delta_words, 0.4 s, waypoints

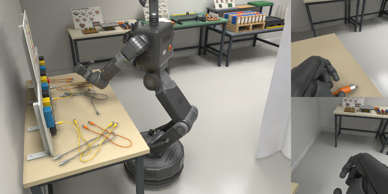R -206 645 2158, -54 83 -13, -24 0 97, 12, tips 17 28 106, 17 66 108, 6 44 74, -10 40 66, -21 39 60. L -410 859 1858, 53 83 16, 29 0 -96, 12, tips 17 -28 107, 17 -66 108, 6 -44 74, -10 -40 66, -21 -39 60. Base. Camera 880, -1 48 88, 100 2 0

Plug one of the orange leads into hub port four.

R open 1t500500500i500500500m500500500r500500499l500500500 L right 9 down 22 away 4 tipaway 0 open 1t500500500i500500500m500500500r500499499l500500500 B500500500
